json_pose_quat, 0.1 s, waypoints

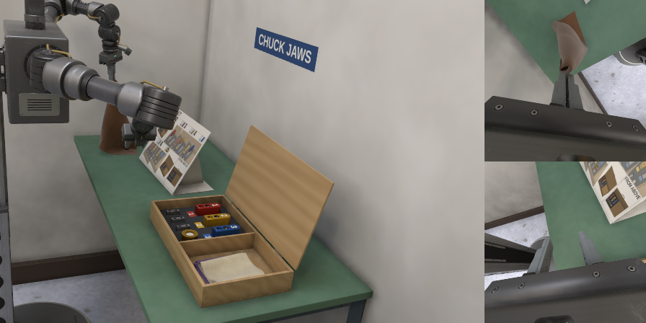R 359 -125 267, 5 70 -71, 100 -6 1, 45. L 398 504 365, 10 13 -99, -73 -66 -16, 2. Base. Camera -55 -1774 880, 43 83 -35, 90 -42 12
{"right": {"position": [0.359, -0.125, 0.267], "rotation": [0.260, -0.672, -0.635, -0.279], "gripper": 0.045}, "left": {"position": [0.398, 0.504, 0.365], "rotation": [0.080, -0.912, 0.401, -0.019], "gripper": 0.002}, "base": [0.000, 0.000, 0.000]}

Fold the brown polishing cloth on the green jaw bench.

{"right": {"position": [0.360, -0.124, 0.267], "rotation": [0.260, -0.673, -0.635, -0.277]}, "left": {"position": [0.394, 0.485, 0.373], "rotation": [0.092, -0.903, 0.418, -0.027], "gripper": 0.000}, "base": [-0.001, 0.000, 0.000]}
